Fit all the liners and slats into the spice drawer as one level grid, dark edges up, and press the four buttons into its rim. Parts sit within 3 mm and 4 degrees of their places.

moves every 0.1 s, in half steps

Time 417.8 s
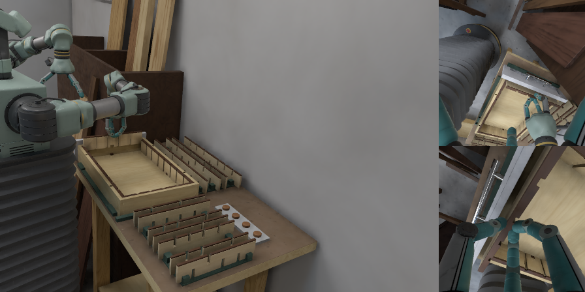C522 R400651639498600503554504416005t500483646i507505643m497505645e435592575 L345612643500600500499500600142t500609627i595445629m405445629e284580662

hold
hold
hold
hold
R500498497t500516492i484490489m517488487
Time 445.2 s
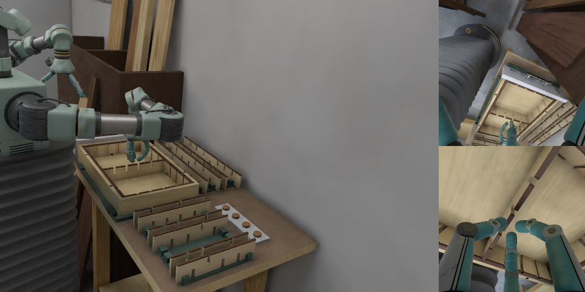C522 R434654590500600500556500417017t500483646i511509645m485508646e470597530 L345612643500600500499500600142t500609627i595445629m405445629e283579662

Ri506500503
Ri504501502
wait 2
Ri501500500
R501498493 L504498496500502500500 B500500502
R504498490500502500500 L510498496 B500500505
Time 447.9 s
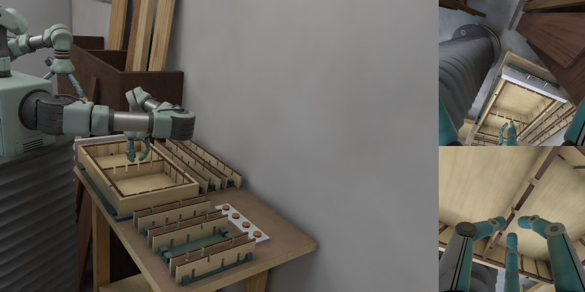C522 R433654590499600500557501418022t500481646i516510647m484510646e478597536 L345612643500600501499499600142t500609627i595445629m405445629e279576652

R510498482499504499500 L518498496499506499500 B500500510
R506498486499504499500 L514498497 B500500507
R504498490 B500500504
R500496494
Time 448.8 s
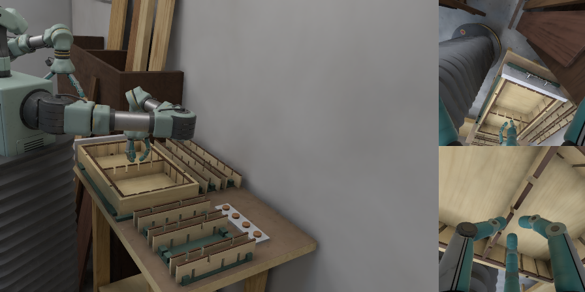C522 R434654590500600499556500417023t500482646i517510647m483510646e479597536 L345612643500600500499500600142t500609627i595445629m405445629e279575651

Ri509505499m491505500
Ri509505500m491505500
hold
hold
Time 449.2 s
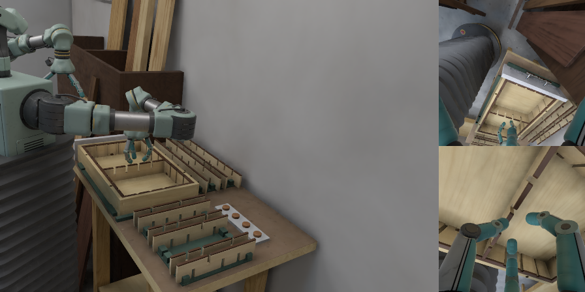C522 R434654590500600499556500417037t500486646i528516646m472517646e479597536 L345612643500600500499500600142t500609627i595445629m405445629e279575651

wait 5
R496498499
hold
hold
hold
R501494501500496500500
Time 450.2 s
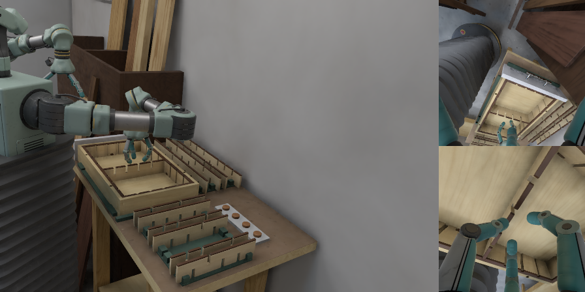C522 R433654590500600499556500417039t500486646i529517646m471517646e479597536 L345612643500600500499500600142t500609627i595445629m405445629e279575651

R506490506500490500500
R513486510500482500500
R520482514501474499500
R527482518501468499500
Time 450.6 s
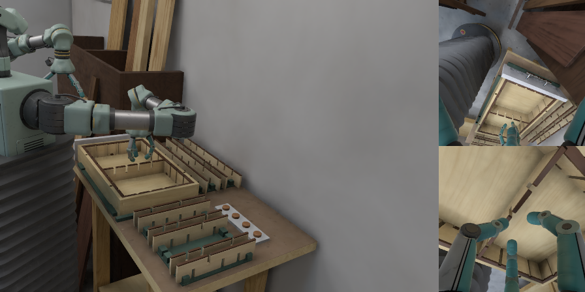C522 R435652592500600500563500422039t500486646i529517646m471517646e479595536 L345612643500600500499500600142t500609627i595445629m405445629e279575651

R534486523503464497500
R540490525504462496500
R545494528504462493500
R545496528504462493500
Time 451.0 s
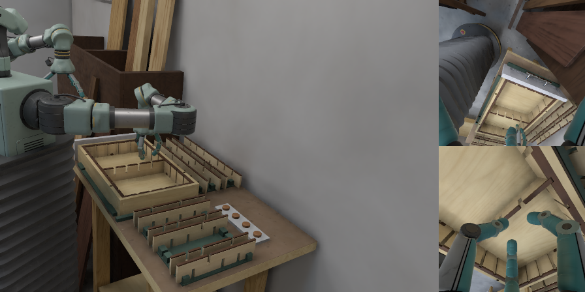C522 R443651597502600502580499440039t500486646i529517646m471517646e479592536 L345612643500600500499500600142t500609627i595445629m405445629e279575651

R545498528503460492500
R544498527501460493500
R544498527503460492500
R541498527503462492500
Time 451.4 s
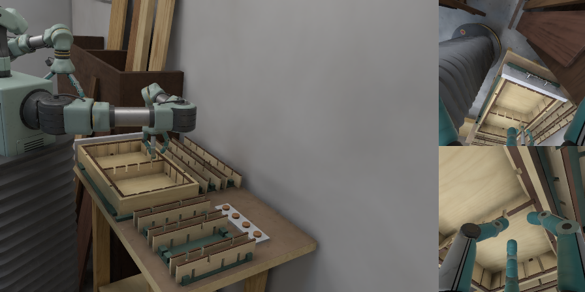C522 R451651601506600504592496460039t500486646i529517646m471517646e479590536 L345612643500600500499500600142t500609627i595445629m405445629e279575651

R540498528503462492500
R541498530503462492500
R542498528500462492500
R542498528500460492500
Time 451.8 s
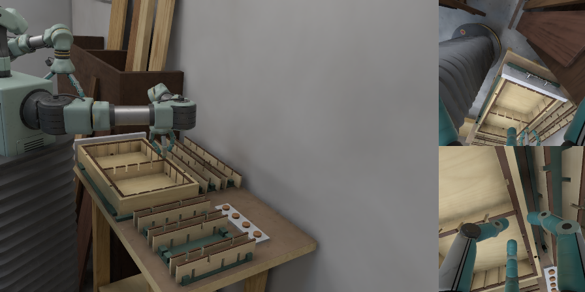C522 R459651607509599506598492482039t500486646i529517646m471517646e479589537 L345612643500600500499500600142t500609627i595445629m405445629e279575651

R541494527500460492500
R541494527501460490500
R541494527501462490500
R541496524500462489500
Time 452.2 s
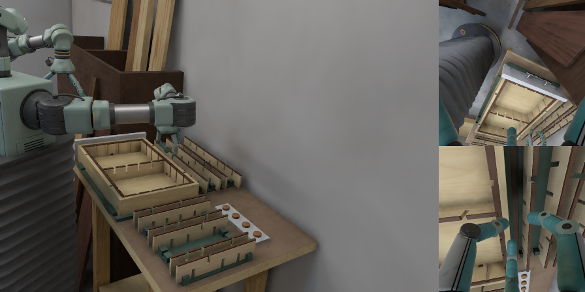C522 R466651611513599509599487505039t500486646i529517646m471517646e478587538 L345612643500600500499500600142t500609627i595445629m405445629e279575651

R541496524499462490500
R544496524499462490500
R548498528499462490500
R555502535499466490500
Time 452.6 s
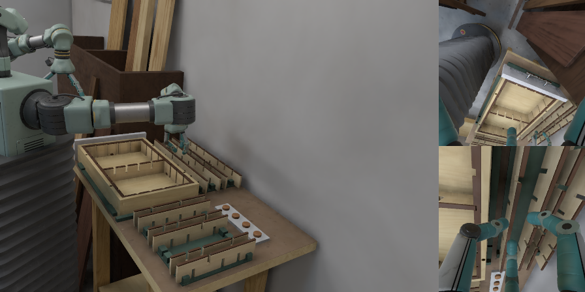C522 R474651616516598511595482527039t500486646i529517646m471517646e477586540 L345612643500600500499500600142t500609627i595445629m405445629e279575651

R561506541499470490500
R565508542500474492500
R567508544500476492500
R567506547500478492500
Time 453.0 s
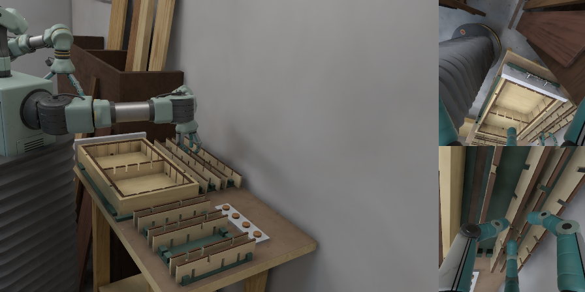C522 R484652623518598513589478540039t500486646i529517646m471517646e476586545 L345612643500600500499500600142t500609627i595445629m405445629e279575651

R568506548499480493500
R565506548499480493500
R565510548499482493500
R559510542500484494500
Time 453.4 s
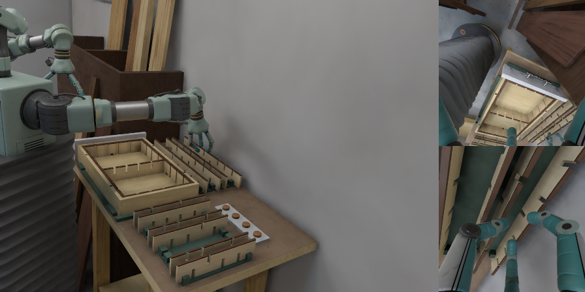C522 R498654632520597514582475552039t500486646i529517646m471517646e473588553 L345612643500600500499500600142t500609627i595445629m405445629e279575651

R552510538
R542506528501494496500
R531504520
hold
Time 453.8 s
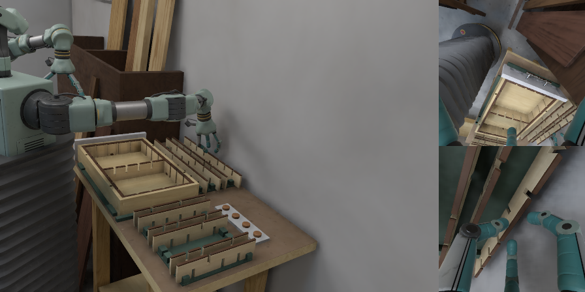C522 R505656637521597515580474555039t500486646i529517646m471517646e468591561 L346612643500600500499500600142t500609627i595445629m405445629e279575651

R506496503
hold
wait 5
R496496496
hold
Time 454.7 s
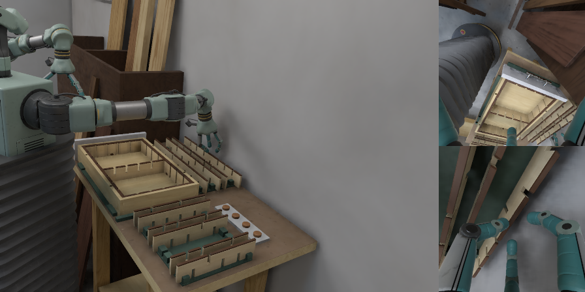C522 R506656638522596515580474555039t500486646i529517646m471517646e468591563 L345612643500600500499500600142t500609627i595445629m405445629e279575651

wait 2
R497498497
hold
R497500497
R497504497
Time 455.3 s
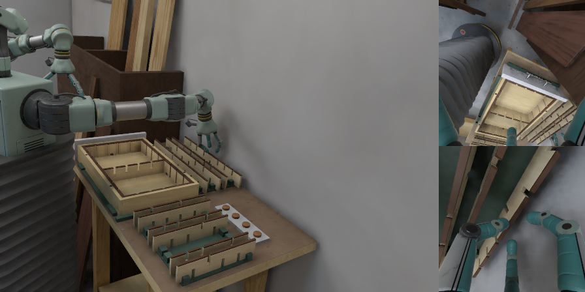C522 R506656638522596515580474555039t500486646i529517646m471517646e468591562 L345612643500600500499500600142t500609627i595445629m405445629e279575651

R500506497499502501500
R500508497
R500508497
R500510497
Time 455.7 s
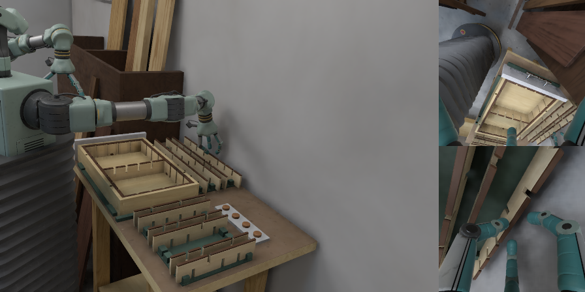C522 R506658637521597514580475554039t500486646i529517646m471517646e467592563 L345612643500600500499500600142t500609627i595445629m405445629e279575651

R500510497
R500510497
R499510499
R497512497
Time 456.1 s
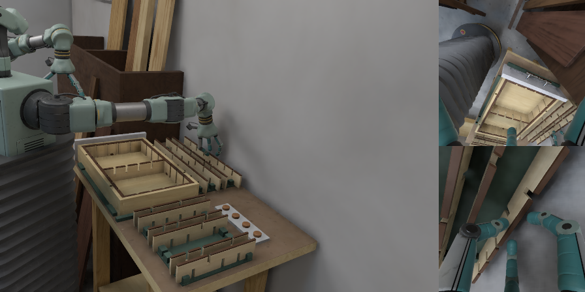C522 R507660638521597514580475554039t500486646i529517646m471517646e467593564 L345612643500600500499500600142t500609627i595445629m405445629e279575651

R497514497
R496512496
R496510496
R494506494
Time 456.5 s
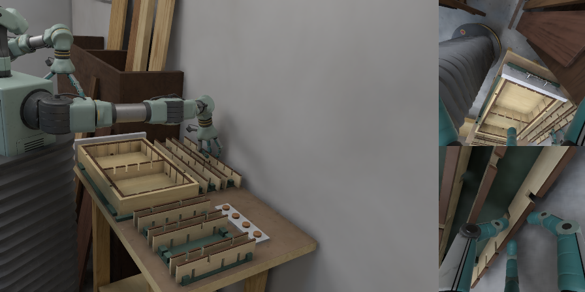C522 R506663638521597514580475554039t500486646i529517646m471517646e467595564 L345612643500600500499500600142t500609627i595445629m405445629e279575651

R496502493
hold
hold
hold
Rt500506500
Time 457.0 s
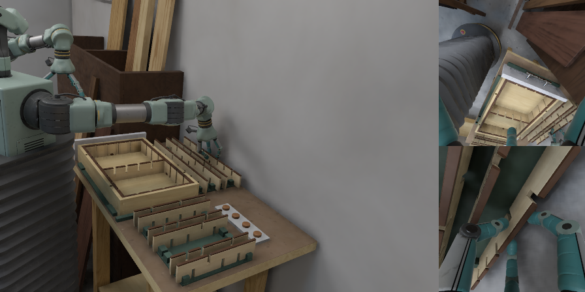C522 R506664637521597514580475554039t500486646i529517646m471517646e467595564 L345612643500600500499500600142t500609627i595445629m405445629e279575651

Rt500521490
Rt500521489
Rt500515490
Rt500516488i500497500m500497500
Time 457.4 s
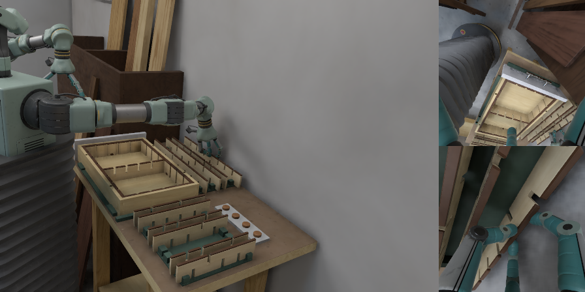C522 R506664637521597514580475554032t500501640i530520647m471520646e467595564 L346612643500600500499500600142t500609627i595445629m405445629e279575651

Rt500518488i500494500m500493501
Ri500490499m500489500
Rt500514489i499485498m501484499
R497496497i497483497m504483497
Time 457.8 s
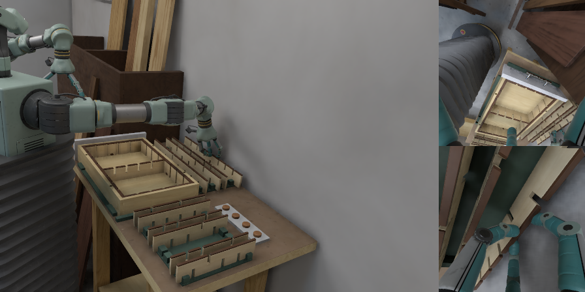C522 R506664637521597514580475554036t500504640i530522647m470522648e467595564 L345612643500600500499500600142t500609627i595445629m405445629e279575651

Ri495482496m506482496
hold
hold
hold
R497498497501500499500
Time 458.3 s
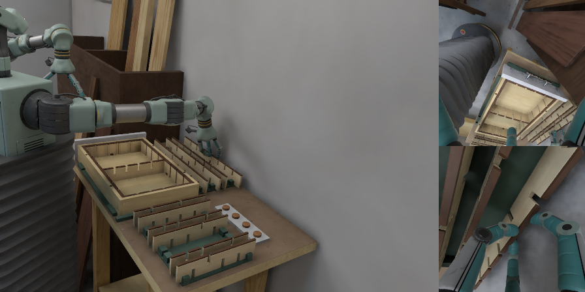C522 R506664637521597514580475554034t500503641i529520647m471520648e467595564 L345612643500600500499500600142t500609627i595445629m405445629e279575651

R496496496
R493496493503500497500
R492494494
R493490496
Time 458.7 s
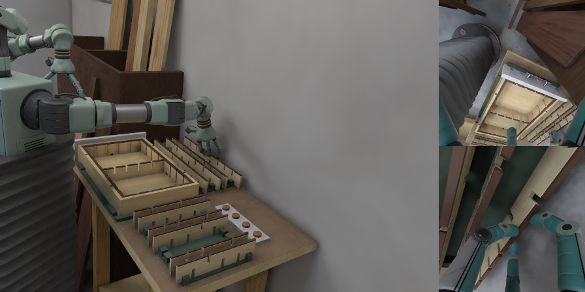C522 R506664637522596515580473554034t500503641i529520647m471520648e468595562 L346612643500600500499500600142t500609627i595445629m405445629e279575651

R496486499501500499500
R497482497
R497480497
R496480496
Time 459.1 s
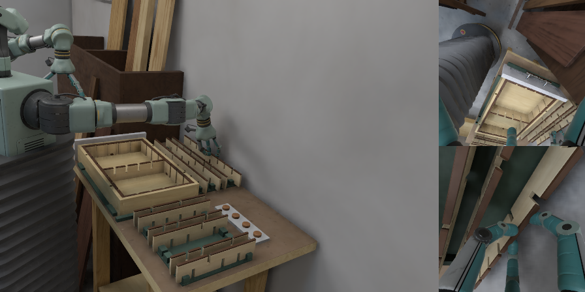C522 R505662637523596515580473554032t500502641i529519647m471519648e469594561 L346612643500600500499500600142t500609627i595445629m405445629e279575651

R497480497
R497482497
R497482497
R496482499
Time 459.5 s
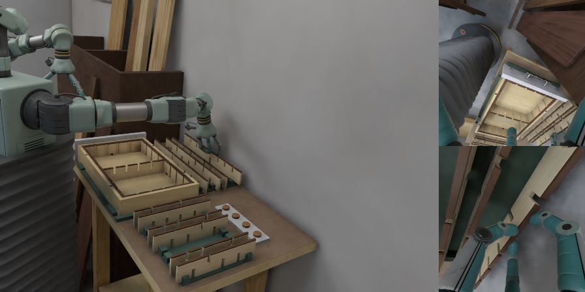C522 R506659637523596515580473554032t500502641i529519647m471519648e469592561 L346612643500600500499500600142t500609627i595445629m405445629e279575651

R497482497501500499500
R497484497
R497486497
hold
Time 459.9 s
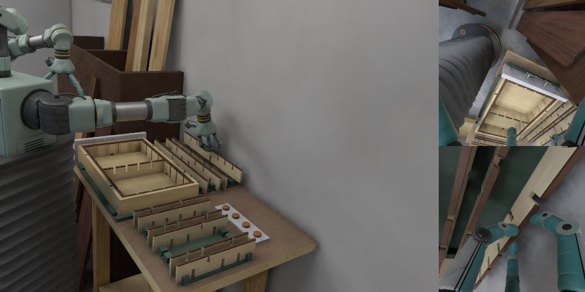C522 R505657637523596516580472554033t500503641i529519647m471520648e469591560 L345612643500600500499500600142t500609627i595445629m405445629e279575651

R497492497
hold
hold
hold
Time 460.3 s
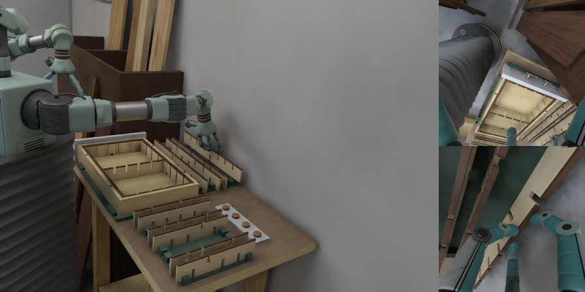C522 R505657637523596516580472554033t500503641i529519647m471520648e469591560 L346612643500600500499500600142t500609627i595445629m405445629e279575651

R494484494
R492472494
R489456492
R486444489
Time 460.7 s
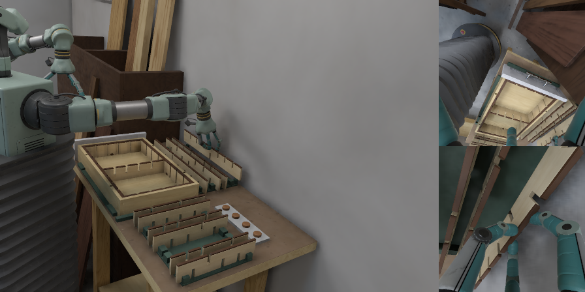C522 R505654636523596516580472554032t500502641i529519647m471519648e470589559 L346612643500600500499500600142t500609627i595445629m405445629e279575651

R480434489
R472430486
R456448476
R442470462
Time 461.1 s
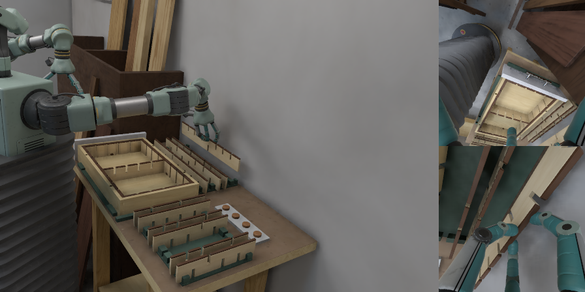C522 R502644635523596516580472554032t500502641i529519647m471519648e471582555 L346612643500600500499500600142t500609627i595445629m405445629e279575651

R432488452499500501500
R428494448
R426494449
R426494452
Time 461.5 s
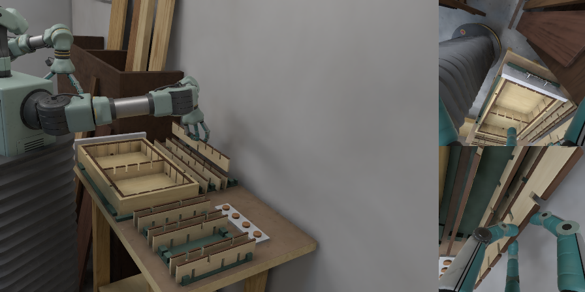C522 R489642626523596516580472554033t500503641i529519647m471519648e475580546 L346612643500600500499500600142t500609627i595445629m405445629e279575651

R426492455499500501500
R425494453
R424496452e507504479
R424498452
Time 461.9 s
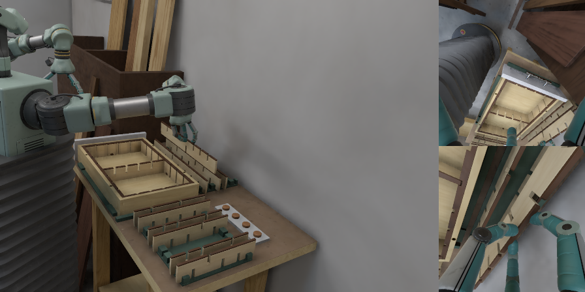C522 R477642619523596515580473554032t500502641i529519647m471519648e477579540 L345612643500600500499500600142t500609627i595445629m405445629e279575651

R424498452499500501500
R425494451
R428494451
R429496452499500501500
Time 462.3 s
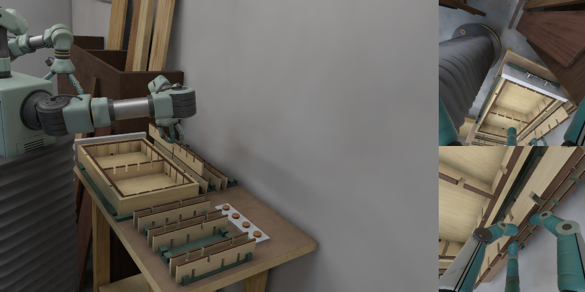C522 R464642611523596515580473554032t500502641i529519647m471519648e477579537 L346612643500600500499500600142t500609627i595445629m405445629e279576651

R429496452
R426494452
R426496452499500501500
R425498451
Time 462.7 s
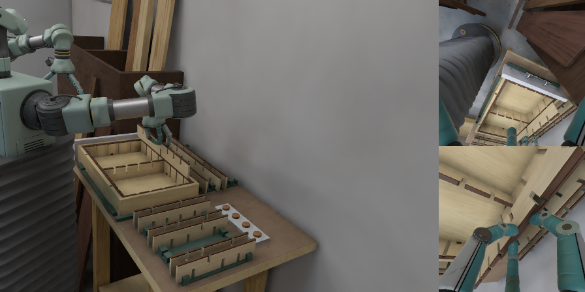C522 R452642603522596514580474554032t500502641i529519647m471519648e478578536 L346612643500600500499500600142t500609627i595445629m405445629e279576651

R424498452
R424498452
R431500456
R441504461499500501500
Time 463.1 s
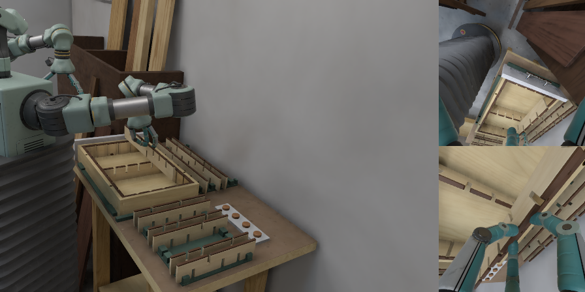C522 R440642595522597514580474554033t500503641i529519647m471519648e477578538 L345612643500600500499500600142t500609627i595445629m405445629e279576651

R456506468
R469504475
hold
R491500492
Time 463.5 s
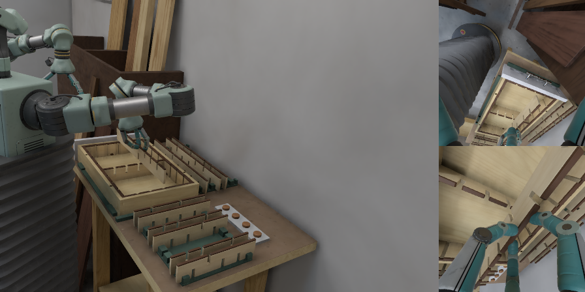C522 R434643591521597514580475554032t500502641i529519647m471519648e476578540 L345612643500600500499500600142t500609627i595445629m405445629e279576651

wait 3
R499496499
hold
hold
R500496500
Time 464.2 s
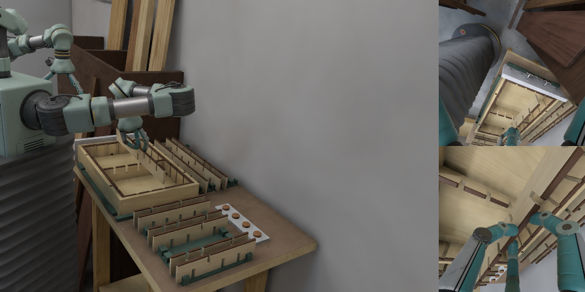C522 R434643591521597513580475554032t500502641i529519647m471519648e476578540 L345612643500600500499500600142t500609627i595445629m405445629e279576651

hold
hold
hold
hold
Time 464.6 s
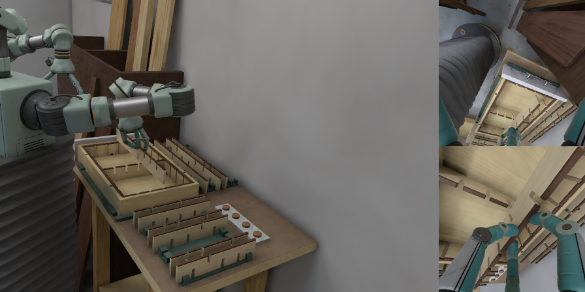C522 R434643591521597513580475554032t500503641i529519647m471519648e476578540 L345612643500600500499500600142t500609627i595445629m405445629e279576651

R499498499
R499500501
R499502501
R497504500
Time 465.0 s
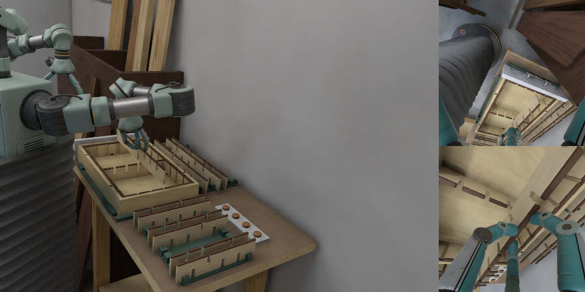C522 R434644591521597513580475554032t500502641i529519647m471519648e476578541 L345612643500600500499500600142t500609627i595445629m405445629e279576651

R497506500499500501500
R497508500
R497508500
R499506499501500501500
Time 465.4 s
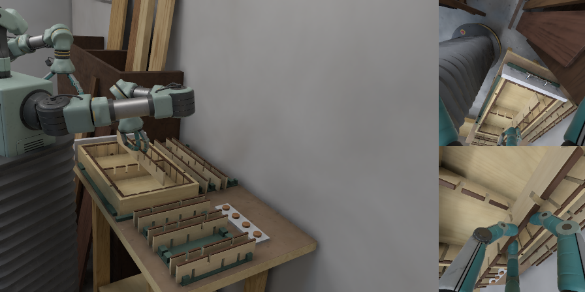C522 R434646592521597513580476554032t500502641i529519647m471519648e476579541 L345612643500600500499500600142t500609627i595445629m405445629e279576651

R497504497
hold
R497500497499500501500
R499498499
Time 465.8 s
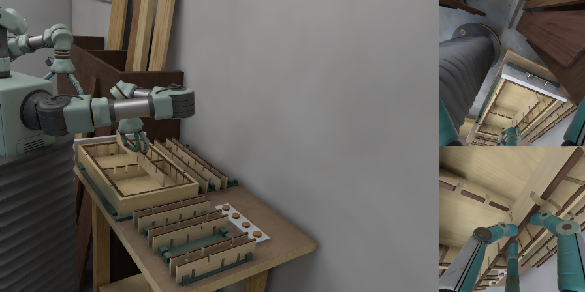C522 R434646591520597513581476554032t500502641i529519647m471519648e477580541 L345612643500600500499500600142t500609627i595445629m405445629e279576651

hold
hold
hold
hold
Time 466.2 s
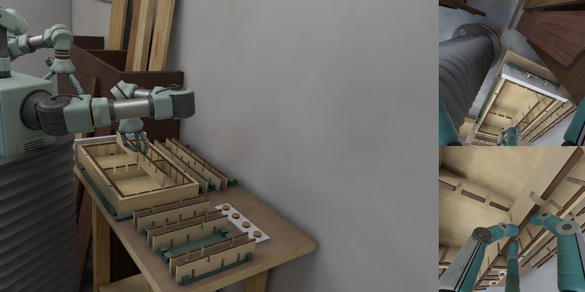C522 R434647592519597512581477554033t500503641i529519647m471519648e477580541 L345612643500600500499500600142t500609627i595445629m405445629e279576651

hold
hold
hold
R499500499
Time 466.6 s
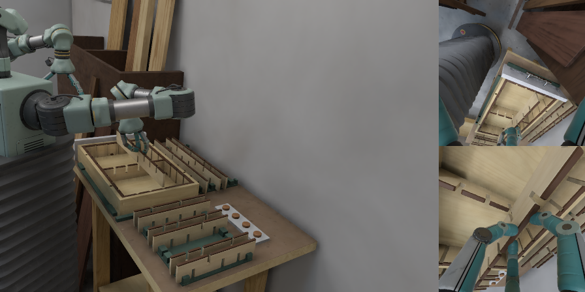C522 R434647592519597512581477554032t500502641i529519647m471519647e477580541 L345612643500600500499500600142t500609627i595445629m405445629e279576651

hold
R500502497
hold
R499500496
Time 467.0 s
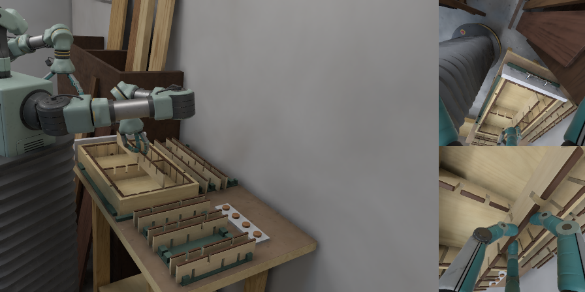C522 R434647591519597512581477554032t500502641i529519647m471519648e477581541 L345612643500600500499500600142t500609627i595445629m405445629e279576651

R497500497
R499500499
hold
hold
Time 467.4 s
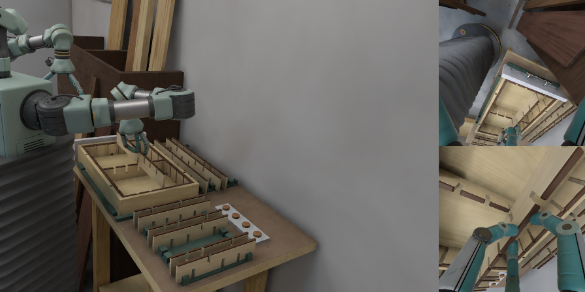C522 R434648592519597512581477554032t500502641i529519647m471519648e477581541 L345612643500600500499500600142t500609627i595445629m405445629e279576651

hold
hold
R497498497
hold
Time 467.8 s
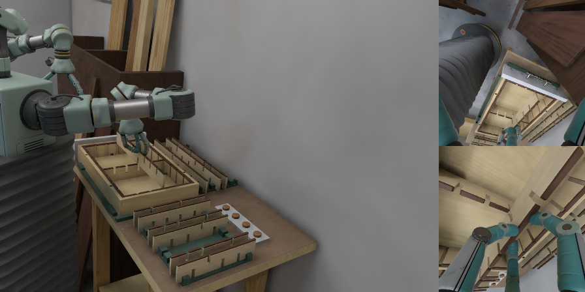C522 R434648591519597512581477554032t500503641i529519647m471519648e477581541 L345612643500600500499500600142t500609627i595445629m405445629e279576651

R497500500
R497502500
R499506499
R499508499
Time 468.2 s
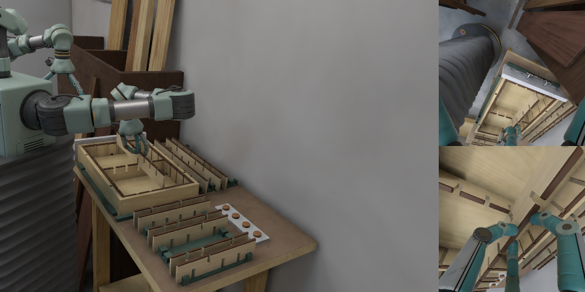C522 R434649592519597512581477554032t500502641i529519647m471519647e477582541 L345612643500600500499500600142t500609627i595445629m405445629e279576651

R500508497
R497508497
R497508497
R497510497
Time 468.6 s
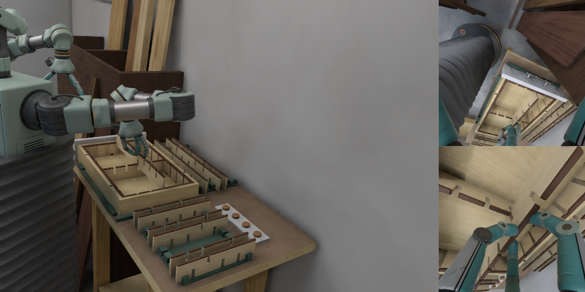C522 R434651591519597512581477554032t500502641i529519647m471519648e477583541 L345612643500600500499500600142t500609627i595445629m405445629e279576651

R499510499
R499512499
R497512497
R497512497
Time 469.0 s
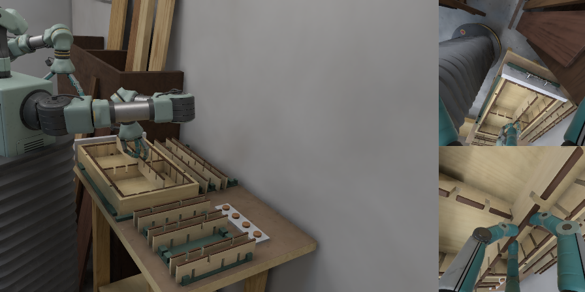C522 R434653591519597512581477554032t500503641i529519647m471519648e477584541 L345612643500600500499500600142t500609627i595445629m405445629e279576651

R497510497
R499510499
R499510499
R500510497
